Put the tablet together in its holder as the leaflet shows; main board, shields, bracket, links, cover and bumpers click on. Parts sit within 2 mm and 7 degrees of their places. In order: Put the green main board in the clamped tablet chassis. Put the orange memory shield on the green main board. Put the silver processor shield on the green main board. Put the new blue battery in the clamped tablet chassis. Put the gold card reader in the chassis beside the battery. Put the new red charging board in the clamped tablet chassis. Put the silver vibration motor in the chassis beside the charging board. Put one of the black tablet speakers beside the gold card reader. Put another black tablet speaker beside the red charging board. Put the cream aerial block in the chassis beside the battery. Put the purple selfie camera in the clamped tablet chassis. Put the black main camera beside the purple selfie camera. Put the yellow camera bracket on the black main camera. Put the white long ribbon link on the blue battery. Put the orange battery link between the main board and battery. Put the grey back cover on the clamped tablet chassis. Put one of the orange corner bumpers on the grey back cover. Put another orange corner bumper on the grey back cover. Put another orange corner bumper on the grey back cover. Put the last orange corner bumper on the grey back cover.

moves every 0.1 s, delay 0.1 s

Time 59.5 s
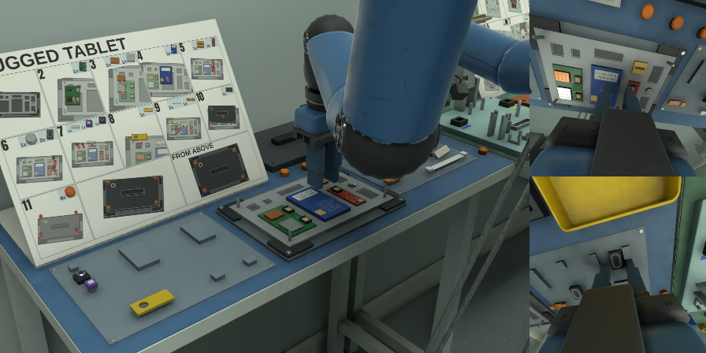C526 R577619521500600500581500558032e606555447 L518610461501600501577499563025e528555379

L448500461
L448500461499501501500
L448500461
L448500461
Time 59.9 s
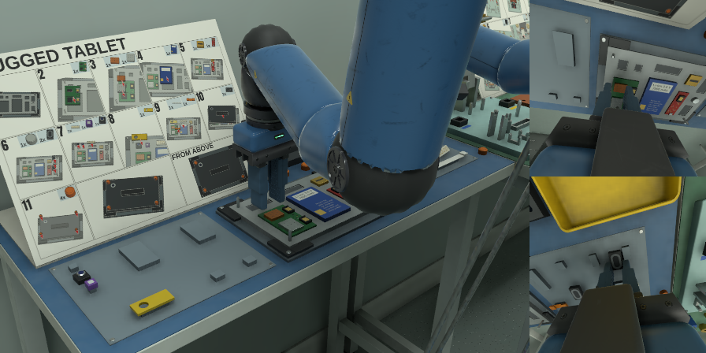C526 R577619521500600500581500558019e606555447 L495610444501600500578499563025e526556369

L448500461
L447500462
L447500461
L448500461
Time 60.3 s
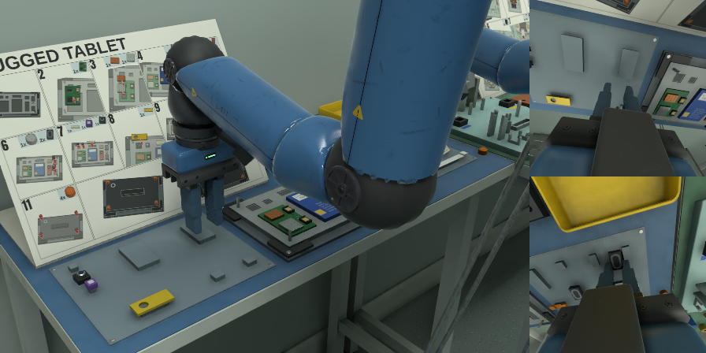C526 R577619521500600500581500558019e606555447 L472610427501600500578499563025e523557366

L450500463
L452500466
L460500472
L470500478
